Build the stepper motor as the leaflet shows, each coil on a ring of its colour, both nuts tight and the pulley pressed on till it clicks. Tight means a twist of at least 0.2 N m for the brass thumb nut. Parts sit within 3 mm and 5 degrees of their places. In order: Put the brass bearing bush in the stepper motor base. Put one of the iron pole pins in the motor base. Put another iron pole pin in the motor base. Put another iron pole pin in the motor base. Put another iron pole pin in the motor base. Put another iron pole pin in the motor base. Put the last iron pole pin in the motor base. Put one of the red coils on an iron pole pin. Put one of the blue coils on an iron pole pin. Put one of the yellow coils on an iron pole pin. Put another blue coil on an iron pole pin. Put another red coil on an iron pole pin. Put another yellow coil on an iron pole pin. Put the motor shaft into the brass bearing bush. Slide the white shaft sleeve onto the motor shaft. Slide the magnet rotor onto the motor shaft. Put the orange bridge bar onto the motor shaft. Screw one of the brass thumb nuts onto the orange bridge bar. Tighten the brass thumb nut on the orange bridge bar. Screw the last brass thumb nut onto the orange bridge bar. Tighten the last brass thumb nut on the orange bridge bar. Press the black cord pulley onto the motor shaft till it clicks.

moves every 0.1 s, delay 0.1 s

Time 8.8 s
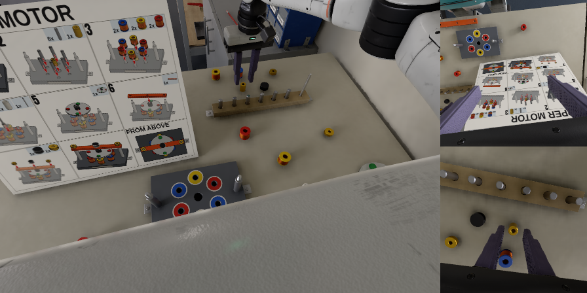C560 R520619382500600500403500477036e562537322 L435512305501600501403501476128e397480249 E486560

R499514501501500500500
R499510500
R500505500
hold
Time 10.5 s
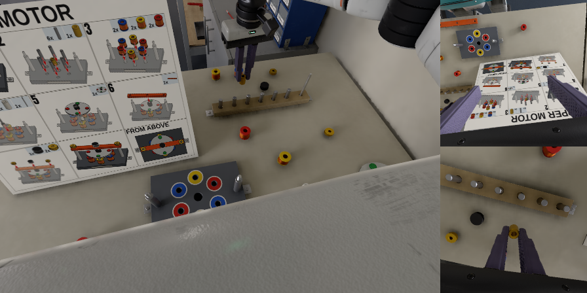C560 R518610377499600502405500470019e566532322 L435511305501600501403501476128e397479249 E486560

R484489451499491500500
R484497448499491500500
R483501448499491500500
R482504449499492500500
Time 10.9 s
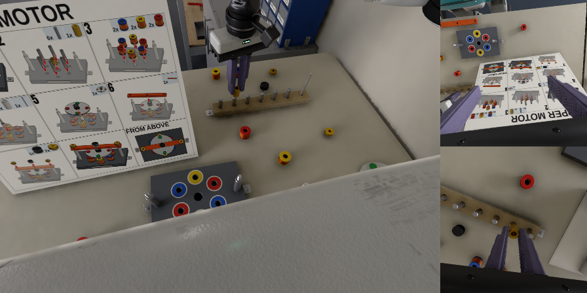C560 R511606356499600502410500457019e576526320 L435511305501600501403501476128e397480249 E486560

R482505450498491500500e499498500
R482505450498491500500e495498501
R482504450499491500500e493497501
R482505451500491500500e488499502
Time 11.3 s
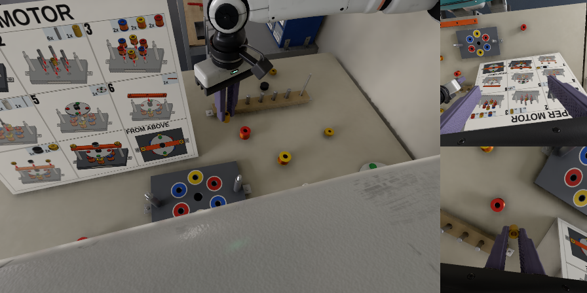C560 R504608334499600501416500446019e576525320 L435511305501600501403501476128e397480249 E486560

R483504452499491500500e486499502
R483502451499491500500
R484503450499492500500
R483504450499492501500
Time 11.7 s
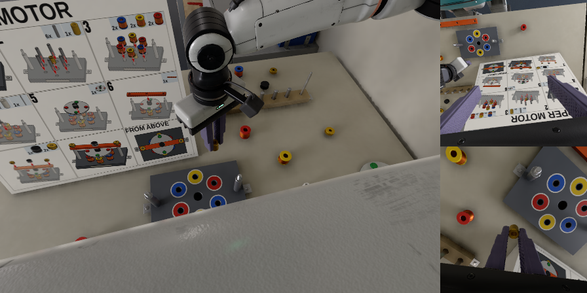C560 R496608312500600501424500434019e569523321 L435510305501600501403501476128e397479249 E486560

R483507451499491500500
R482510452500491500500
R485514461500493500500e470506500
R491516476499495500500e479507499
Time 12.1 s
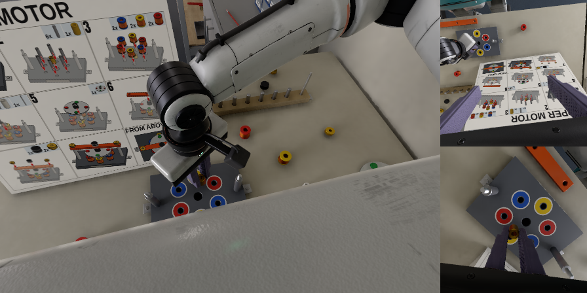C560 R488612291499600501434500425019e556525321 L435510305501600501403501476128e398479249 E486560

R496513489499497501500
R499507496
hold
hold
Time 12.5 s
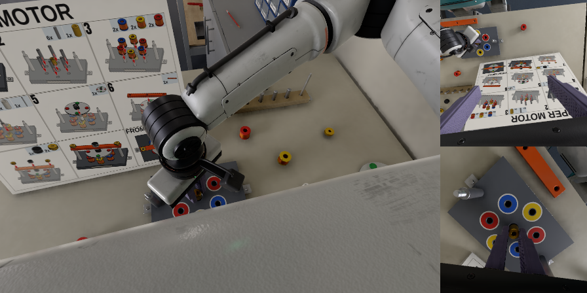C560 R487618286499600500436499423019e550528321 L435511305501600501403501476128e397479249 E486560

hold
R500500501
R500502501500500499500
R500504500
R501504500
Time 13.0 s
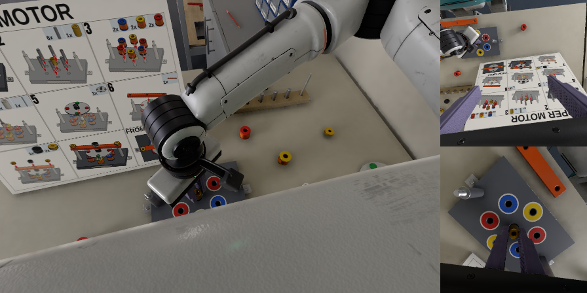C560 R487618287499600500436500423019e550529321 L435511305501600501403501476128e397479249 E486560

R500504500
R500505500
R500505500
R501505500
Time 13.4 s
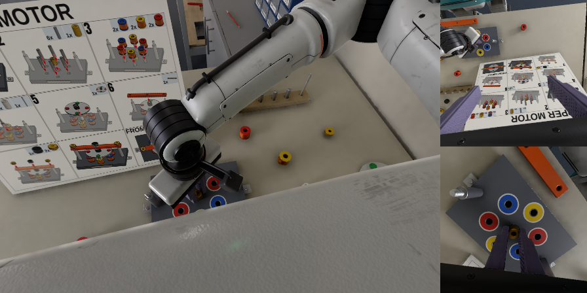C560 R487620287499600500436500423019e550530321 L435511305501600501403501476128e397479249 E486560

R501505500
R501505500
R501505499
R501504499
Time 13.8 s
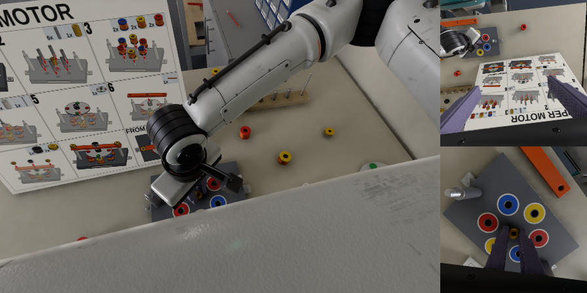C560 R487622287499600500436500423019e550531321 L435511305501600501403501476128e397479249 E486560

hold
R501502499
hold
hold
R500500500500500500500
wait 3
R500500500500500500515
R500500500500500500513
hold
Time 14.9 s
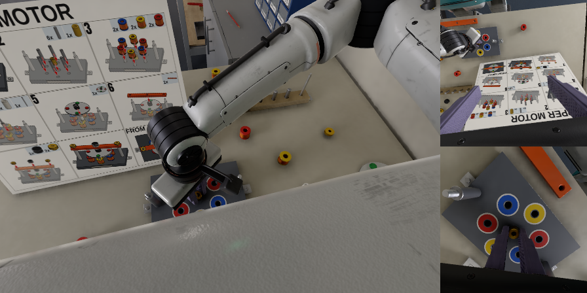C560 R487623287499600500436500423019e549532321 L435511305501600501403501476128e397479249 E486560

hold
hold
hold
R500496500
R501487500
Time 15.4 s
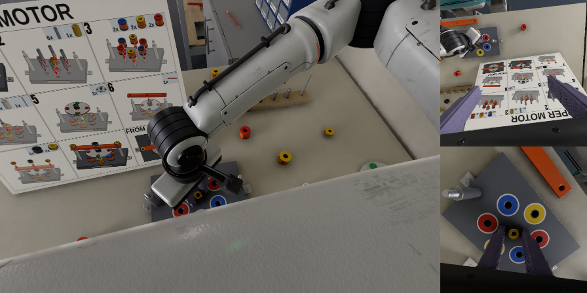C560 R487623287499600500436500423032e549532321 L435511305501600501403501476128e397479249 E486560

R505482508500499500496
R513485526500498500500
R520490540500498500500
R522493547500498500500
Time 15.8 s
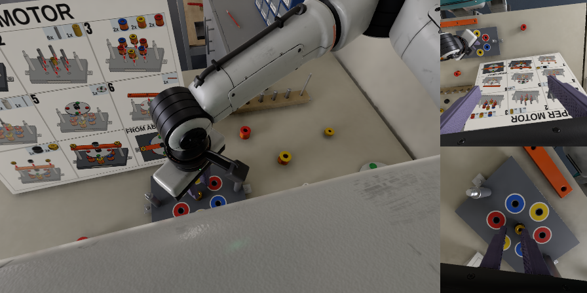C560 R490617292499600501437500422028e556528322 L435511305501600501403501476128e397480249 E486560

R520494548500497499500
R518494549500497499500e525494497
R516495551500497500500
R512495552
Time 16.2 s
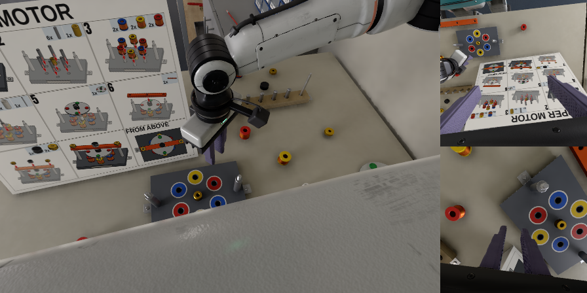C560 R499614313499600500441499420028e570526321 L435511305501600501403501476128e397480249 E486560

R508495551501498500500
R503495551501497499500
R499496552501497499500e488500502
R497497552501497500500e482500503
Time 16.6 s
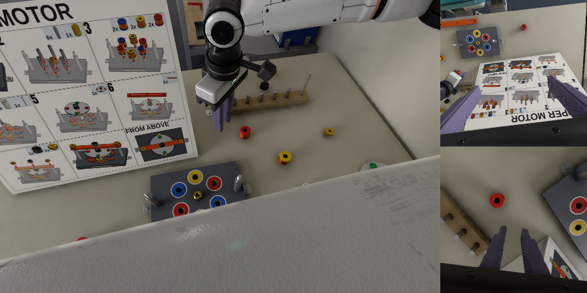C560 R502611336499600499444499417028e574527320 L435511305501600501403501476128e397479249 E486560

R498497546501498500500
R498499534501498500500
R498501522
R499501510
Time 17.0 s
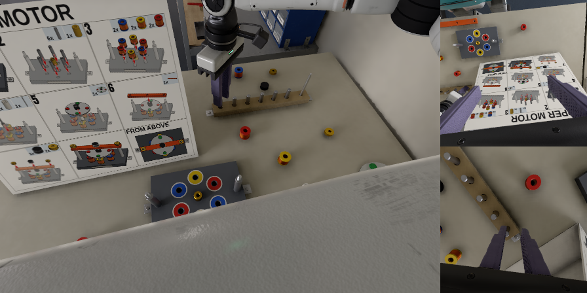C560 R502611355499600499447499415028e567528321 L435511305501600501403501476128e397480249 E486560

hold
R500500500
hold
R500503501
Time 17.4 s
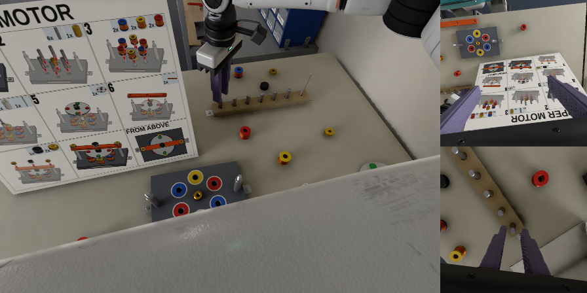C560 R501611358499600500447500415028e565529322 L435511305501600501403501476128e397480249 E486560

R500510501
R500516500
R500517500
R500515500
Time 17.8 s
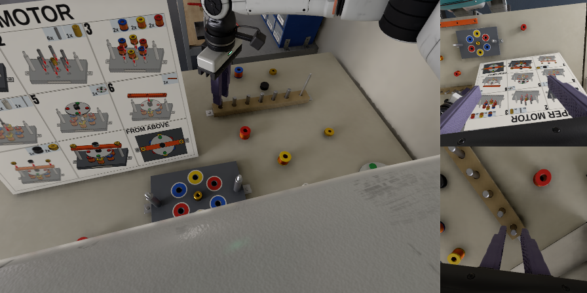C560 R502615358499600500447500415028e565531322 L435511305501600501403501476128e397480249 E486560

R500512500
R499507501
hold
hold
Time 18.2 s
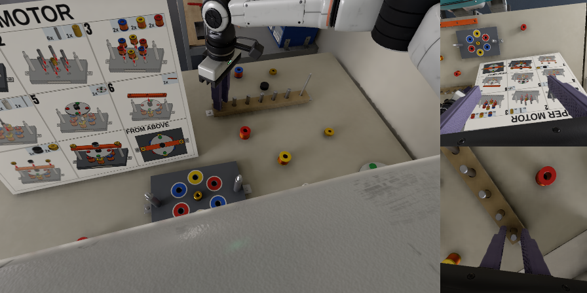C560 R502620358499600500447500415028e564534322 L435511305501600501403501476128e397480249 E486560

R500500499500500500472
hold
hold
hold
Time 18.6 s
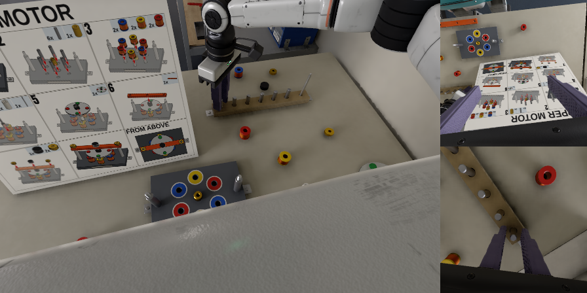C560 R501620358499600500447500415028e564534322 L435511305501600501403501476128e397480249 E486560

hold
hold
R500499500
R500492501
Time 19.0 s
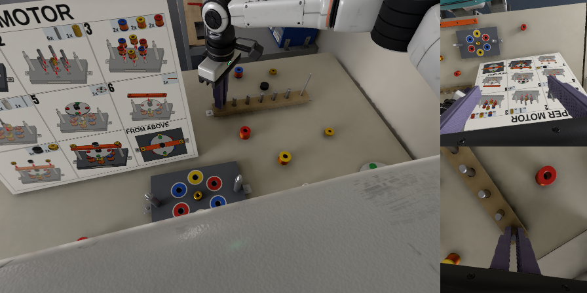C560 R501620358499600500447500415010e564534322 L435511305501600501403501476128e397480249 E486560

R500483501
R500480495
R500481487e507485499
R499486473500499500500
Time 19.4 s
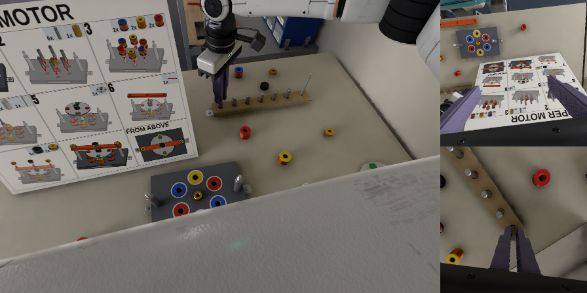C560 R501613356499600500447500415010e566531322 L435511305501600501403501476128e397480249 E486560

R498491459500498500500
R497496451499498500500
R496499448499497500500e508492498
R494500448
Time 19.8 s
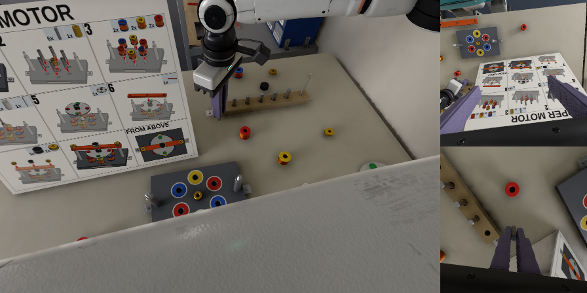C560 R500610338499600501449500414010e571527321 L435511305501600501403501476128e397480249 E486560

R492499448499498500500
R489499449499497500500
R487499450
R483499452499498500500e477497502
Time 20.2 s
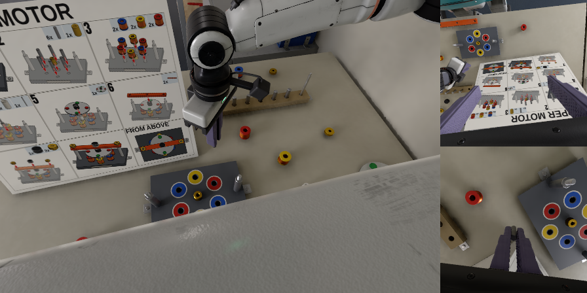C560 R496609316499600501453500412010e570524321 L435511305501600501403501476128e397479249 E486560

R479499453499497500500e469496501
R477499453e462497499
R476499454499498500500
R476501456499497500500
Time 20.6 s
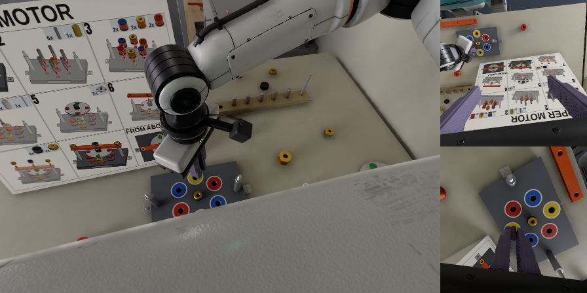C560 R487609295499600501455500411010e557523321 L435511305501600501403501476128e397480249 E486560

R478506457
R484510468
R490514482499499501500
R495511493
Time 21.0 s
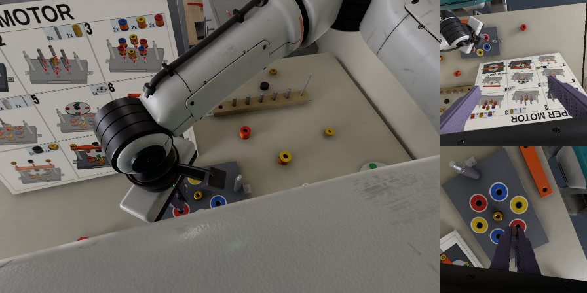C560 R479612279500600500457500409010e540525319 L435511305501600501403501476128e397480249 E486560

R499504498500499500500
R500500500
hold
R500500501
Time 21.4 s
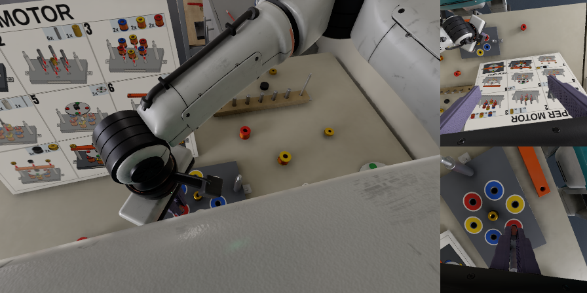C560 R478614278499600500459500409010e538527318 L435511305501600501403501476128e397480249 E486560

R500501501
R499503501
R499504500
R499505500
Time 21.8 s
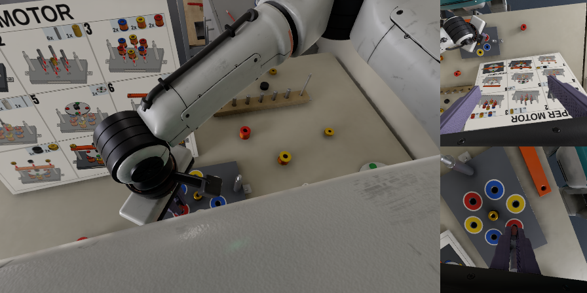C560 R478615278499600500459500409010e538527318 L435511305501600501403501476128e397480249 E486560

R500505500
R500505500
R499505500
R499505500
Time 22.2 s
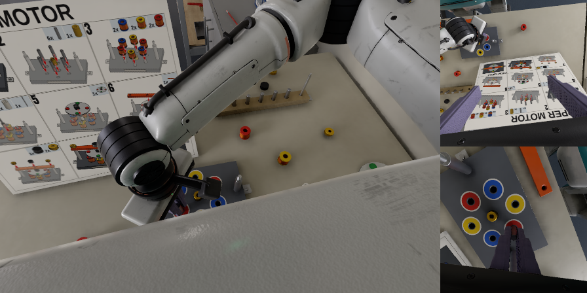C560 R477617278499600500459500409010e537529318 L435511305501600501403501476128e397480249 E486560

R500505500
R500505500
R500504500
R500504500
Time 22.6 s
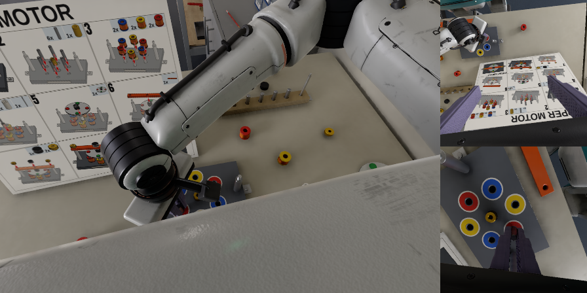C560 R477620278499600500459500409010e537530318 L435511305501600501403501476128e397480249 E486560

R500503500
hold
hold
R500500500
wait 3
R500500500500500500515
R500500500500500500514
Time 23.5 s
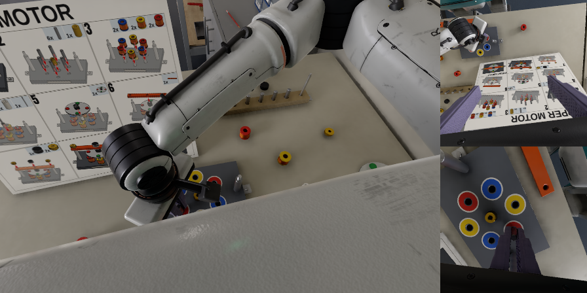C560 R477620278499600500459500409010e537530318 L435511305501600501403501476128e397480249 E486560

hold
hold
hold
hold
R500497500
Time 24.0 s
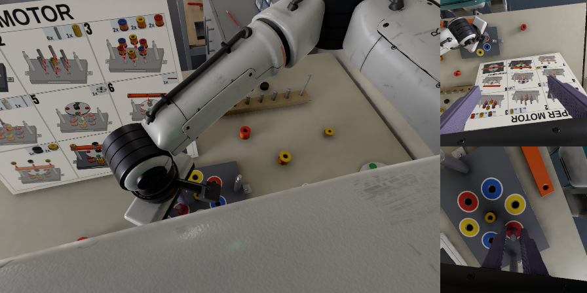C560 R477620278499600500459500409024e537530318 L435511305501600501403501476128e397480249 E486560

R500487500
R502477504
R509478520
R516484537500500500504
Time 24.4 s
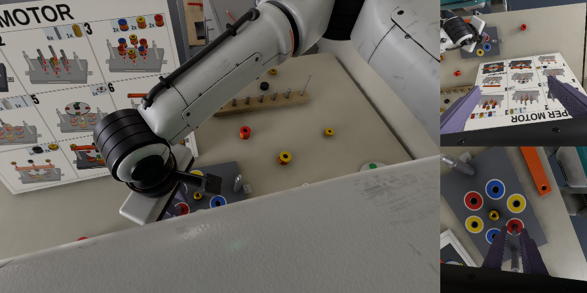C560 R478613280499600500459500409024e538527319 L435511305501600501403501476128e397480249 E486560

R519492546
R520499550
R521501551e537500503
R521501551e534499501
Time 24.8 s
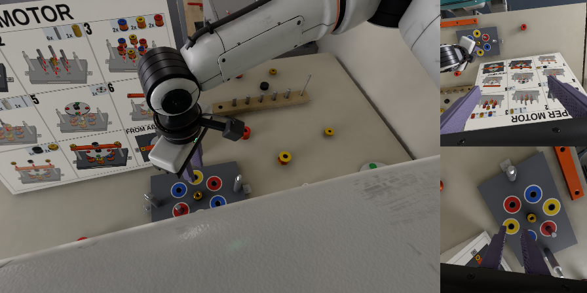C560 R487611300499600500459499409028e555525321 L435511305501600501403501476128e397480249 E486560

R521500552e529498499 L500500500
R522499553
R521497552
R521498551
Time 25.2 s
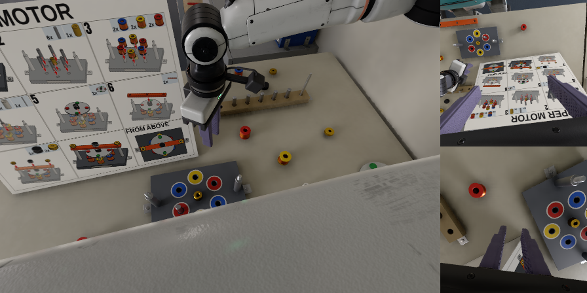C560 R496610323499600500459499409028e568525321 L435511305501600501403501476128e397479249 E486560

R522500551
R522501552e508502499
R522501551e506502499
R521501547e502503500
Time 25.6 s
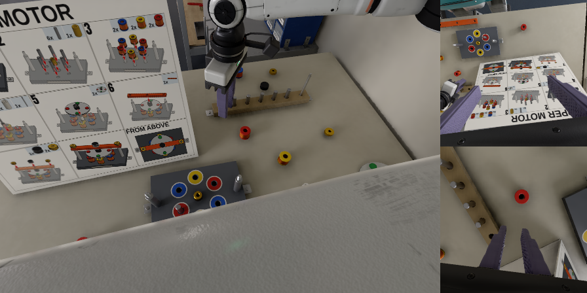C560 R506610346499600499459499409028e574527320 L435511305501600501403501476128e397480249 E486560

R516503537
R510503525
R504502512
hold
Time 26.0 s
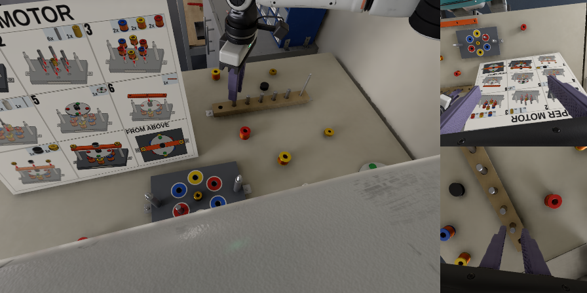C560 R512611360499600499459499409028e574529320 L435512305501600501403501476128e397480249 E486560

hold
hold
R500507499
R499515499
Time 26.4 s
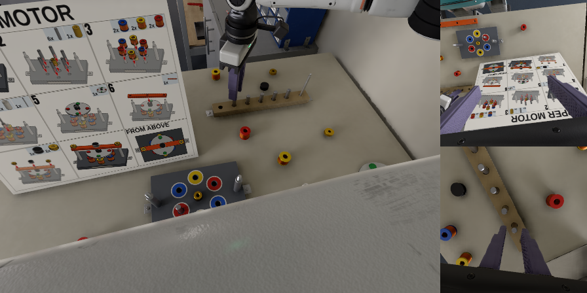C560 R512612361499600500459500409028e574529321 L435512305501600501403501476128e397480249 E486560

R499518499
R499515499
R500511499
R500508500
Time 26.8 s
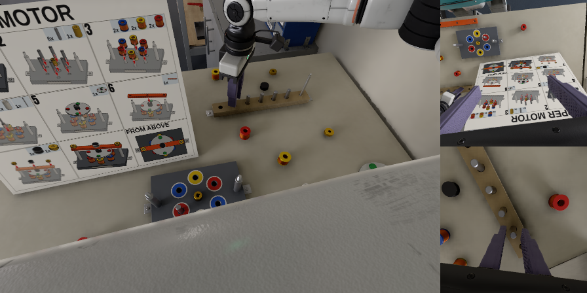C560 R512619360499600500459500409028e573533321 L435512305501600501403501476128e397480249 E486560

hold
hold
R500500500500500500471
hold
hold
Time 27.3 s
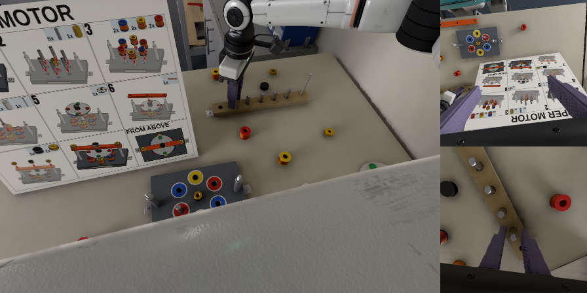C560 R512620360499600500459500409028e573534321 L435512305501600501403501476128e397480249 E486560

hold
hold
hold
R500498500
R500490500
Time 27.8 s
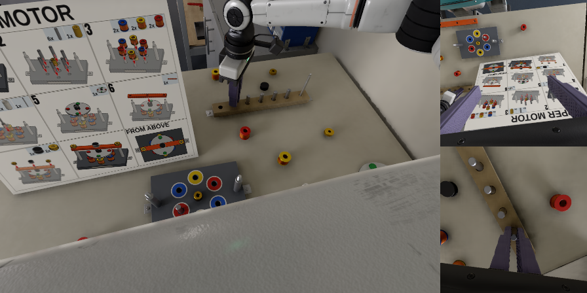C560 R512620360499600500459500409010e573534321 L435512305501600501403501476128e397480249 E486560

R500481499
R499479492e504485499
R496481482
R492486467499499500500
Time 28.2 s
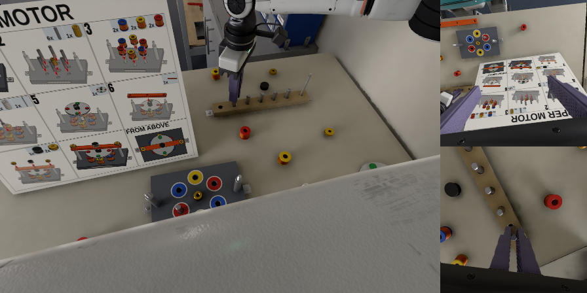C560 R512612357499600501459500409010e575530320 L435511305501600501403501476128e397479249 E486560

R489491455499498500500
R487496449500497500500
R485498448e498495500
R485499448499498500500e493495501
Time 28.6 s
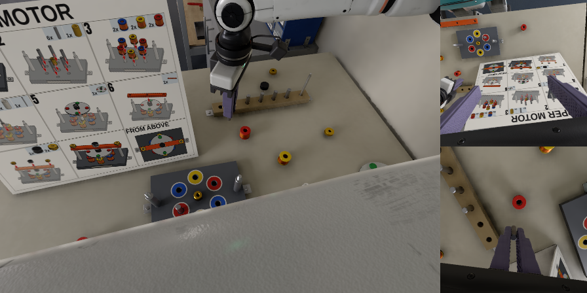C560 R507609338499600501461501408010e578526320 L435511305501600501403501476128e397479249 E486560

R487499448498497500500e493494501
R487499448
R487499448499498500500
R487499448500497500500
